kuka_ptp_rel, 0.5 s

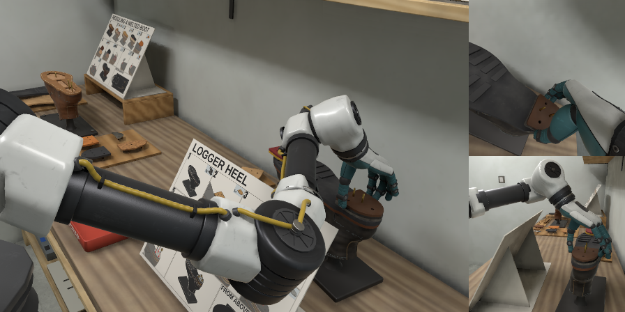R joints 12 63 84 32 -75 53, 434 -670 206, 1 -1 -100, 55 -84 2, 66, tips 13 6 125, 21 86 126, 4 87 125, -12 107 122, -28 104 102. Torso joints 405. Base. Camera -335 -454 658, 90 5 -44, 8 -100 4

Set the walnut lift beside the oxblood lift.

PTP_REL {A1 0.34, A2 0.87, A3 0.46, A4 0.84, A5 -0.72, A6 0.01}
GRIP(51.2)
